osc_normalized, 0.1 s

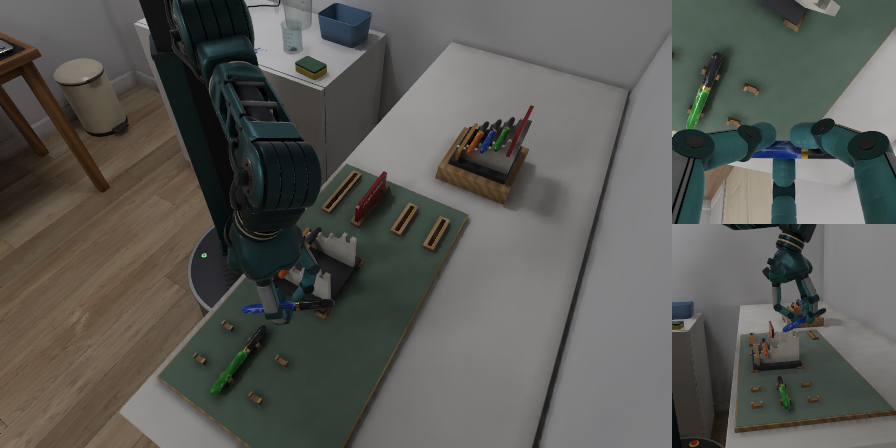R 639 30 1013, 23 12 -97, 74 62 26, 16, tips 0 -16 150, 13 7 150, -16 9 152. Base. Camera 922 6 1526, -60 20 -77, 32 95 0

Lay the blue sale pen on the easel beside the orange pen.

[-0.034, 0.024, -0.013, -0.018, 0.017, 0.099, 0.98, 0.000, 0.000, 0.000, 0.000, 0.000, 0.000, 0.000, 0.000, 0.000, 0.000, 0.000, 0.000]
